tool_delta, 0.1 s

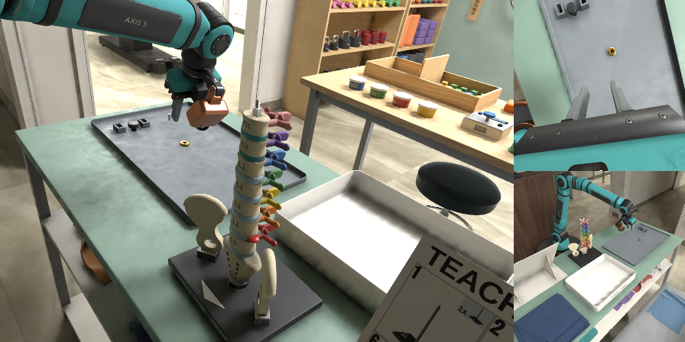R -133 364 835, -23 92 31, 81 0 59, 39. Camera 1268, 5 52 85, 99 -10 0

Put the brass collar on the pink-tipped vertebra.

R535529567510500474500
